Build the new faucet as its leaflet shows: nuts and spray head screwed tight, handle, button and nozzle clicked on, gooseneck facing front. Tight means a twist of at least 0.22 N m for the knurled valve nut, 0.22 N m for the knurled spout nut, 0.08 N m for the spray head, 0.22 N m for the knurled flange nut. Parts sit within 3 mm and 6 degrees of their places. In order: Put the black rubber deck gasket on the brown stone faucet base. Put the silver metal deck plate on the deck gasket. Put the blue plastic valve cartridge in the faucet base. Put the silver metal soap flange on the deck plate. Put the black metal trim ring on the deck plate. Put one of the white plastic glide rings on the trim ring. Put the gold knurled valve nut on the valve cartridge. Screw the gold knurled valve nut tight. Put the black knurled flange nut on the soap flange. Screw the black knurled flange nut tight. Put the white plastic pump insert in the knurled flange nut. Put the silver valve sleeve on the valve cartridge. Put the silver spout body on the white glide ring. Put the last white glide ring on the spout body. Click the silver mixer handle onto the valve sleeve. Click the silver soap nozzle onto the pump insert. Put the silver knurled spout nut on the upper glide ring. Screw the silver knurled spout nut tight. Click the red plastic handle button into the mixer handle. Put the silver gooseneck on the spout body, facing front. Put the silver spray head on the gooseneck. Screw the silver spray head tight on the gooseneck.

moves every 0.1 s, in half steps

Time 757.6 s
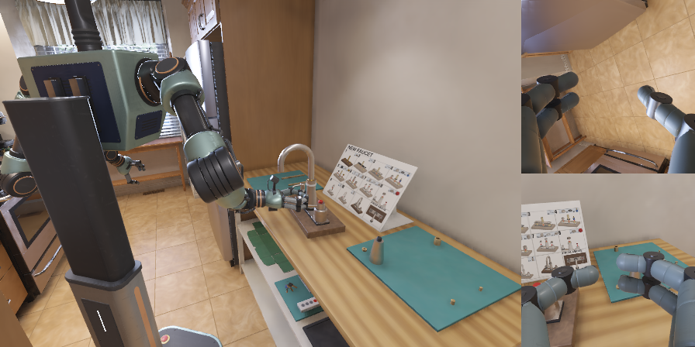C521 R537595444599507512512499401016t500483630i512516630m488516630e477544374 L337611554515574566489567427060t500539645i512462646m488462646e296568443

hold
hold
R499502498 L499502498
R500514500e500516500 L500514500e500516500
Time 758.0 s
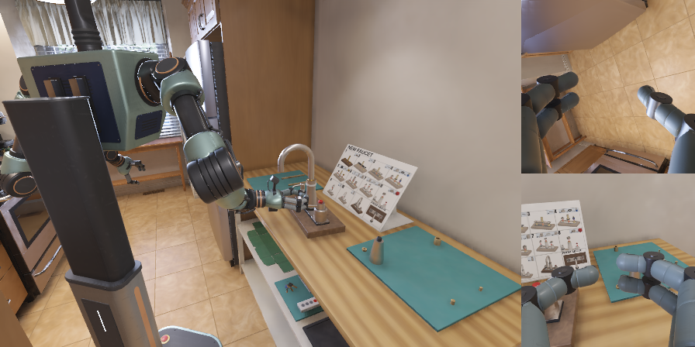C521 R537596444599507512512499401016t500483630i512516630m488516630e477544374 L337611553515574566489567427060t500539645i512462646m488462646e296568443

R498532501e500534500 L498532501e500534500
R498546501e498548501 L498548501e500546500
R500552500e492552501 L500554500e504546498
R500552500e492550501 L500552500e506546498
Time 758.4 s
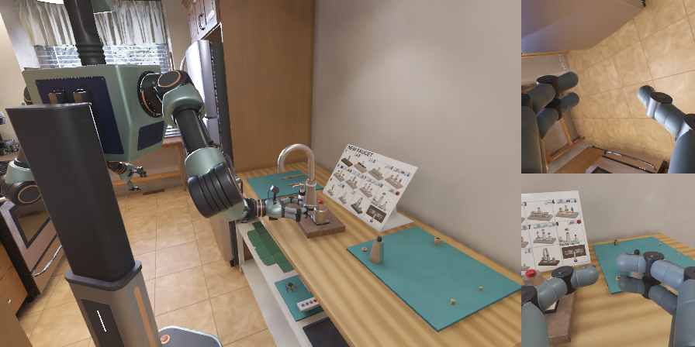C521 R538606444599507512512499401016t500483630i512516630m488516630e476553374 L337622553515574565489567427060t500539645i512462646m488462646e296576443

R499546498e498544501 L500544500e502544499
R500536500e506538498 L500536500e496542502
R500524500e514528497 L499524498e493536503
hold
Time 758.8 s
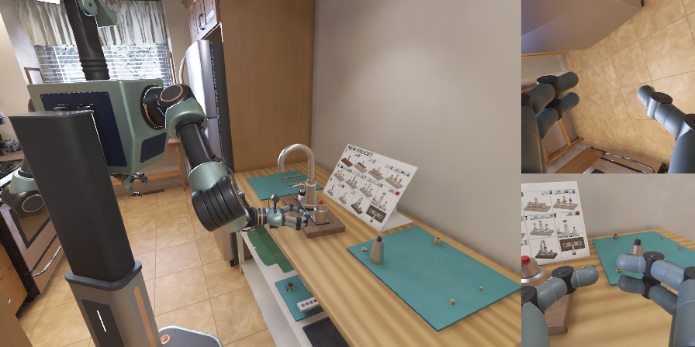C521 R538613444599507512512499401016t500483630i512516630m488516630e477561374 L337628553515574566489567427060t500539645i512462646m488462646e296585443

hold
hold
hold
hold
Rt500499501i500502501m500501501
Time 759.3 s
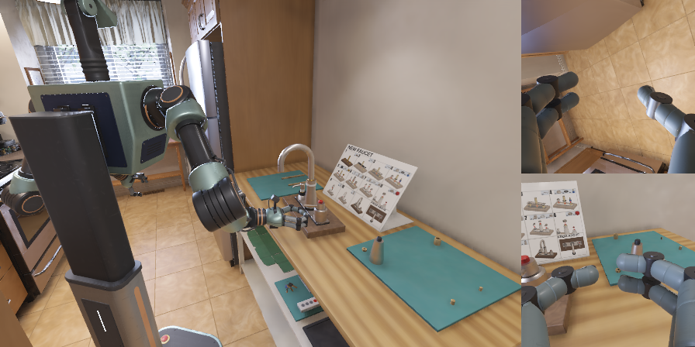C521 R538613444599507512512499401016t500483630i512516630m488516630e477561374 L337628553515574566489567427060t500539645i512462646m488462646e295585443

Rt500490510i500511510m500510510
Rt500470518i500531518m500531518
Rt500451515i500548515m500548515
Rt500454507i500546507m500546507
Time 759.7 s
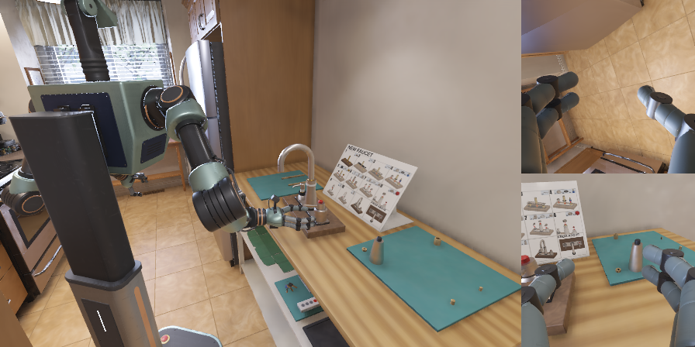C521 R538613444599507512512499401088t500447648i512552649m488552649e477561374 L337628553515574566489567427060t500539645i512462646m488462646e295585443

Rt500472499i500530499
Rt500486497i500514498m500514498
hold
Rm500502499
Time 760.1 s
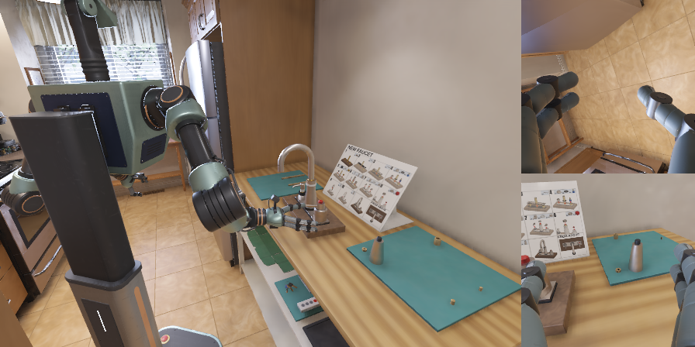C521 R538613444599507512512499401126t500426646i512573647m488573647e477561374 L337628553515574566489567427060t500539645i512462646m488462646e295585443

Rt500500499i500499500m500499500
R507502497500502500500t500502500i500498500m500498500
R519510494500504500500t500501500i500500499m500500499
R537520489499506498500t500505500i500496499m500496499
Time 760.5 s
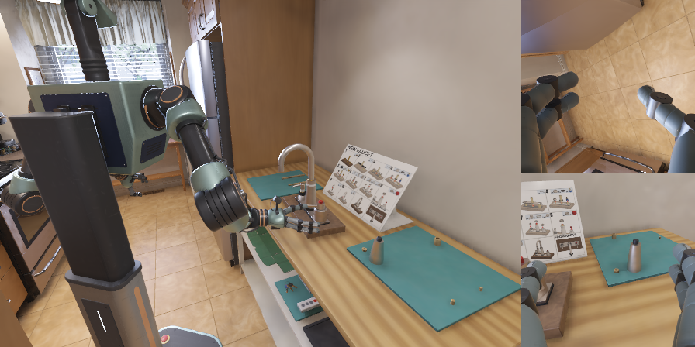C521 R540615443599507510510499400126t500427645i512572647m488572647e478562375 L337628553515574566489567427060t500539645i512462646m488462646e295585443

R550528486499510498500t500505500i500495499m500495499
R559532484502510499500t500505500i500495500m500495500
R560534484502512499500t500504500i500494500m500494500
R558534483499512498500t500509500i500494500m500495500
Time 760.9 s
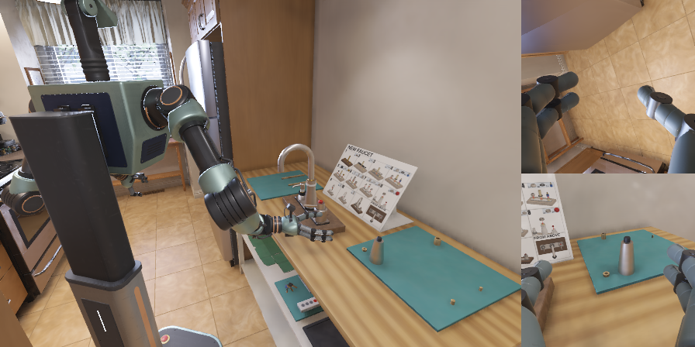C521 R553621440600505502502500400114t500433646i512565647m488565647e482565380 L337628553515574566489567427060t500539645i512462646m488462646e295585443

R556534483499512498500t500509500i500494500m500494500
R555536482500510500500t500509500i500495500m500490500 L498500501
R558536483500510500500t500506500i500494500m500494500
R559534484500510500500t500506500i500488500m500489500
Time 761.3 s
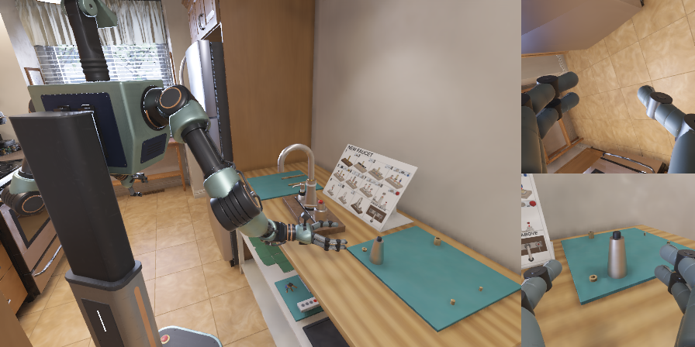C521 R565629436600504495495499400096t500444646i512558647m488556647e484570387 L337628553515574566489567427060t500539645i512462646m488462646e295585443

R560534484502512499500t500505500i500494500m500494500
R560530484500510500500t500506500i500495500m500495500
R563524485500506500500t500506500i500495500m500495500
R559518486t500507500m500495500
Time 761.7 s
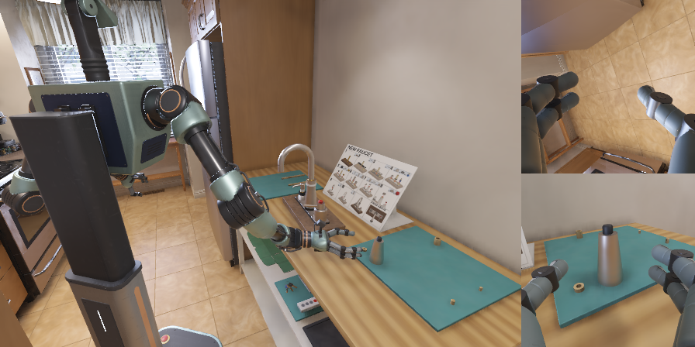C521 R578635433599504489489500401082t500451646i512550646m488549647e486575396 L337628553515574566489567427060t500539645i512462646m488462646e295585443

R554514489t500506500i500495500m500495500
R544512492t500500499i500495500m500495500
R532508498t500499500i500495500
R517504499t500500499
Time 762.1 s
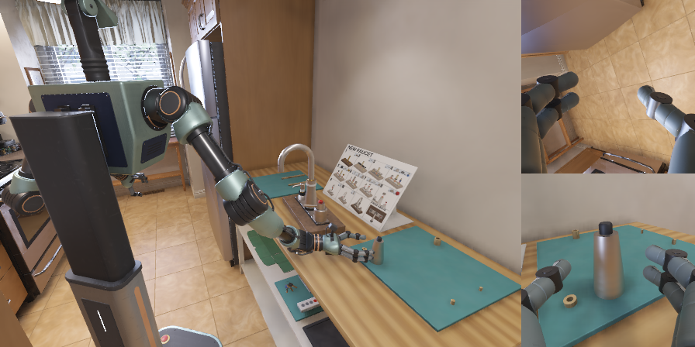C521 R587638431599504489489500401074t500453645i512544646m488544646e488577403 L337628553515574566489567427060t500539645i512462646m488462646e295585443

Rt500503500i500498500
Rt500502500i500497500m500497500
Rt500508500i500493500m500492500
Rt500501500i500499500m500499500
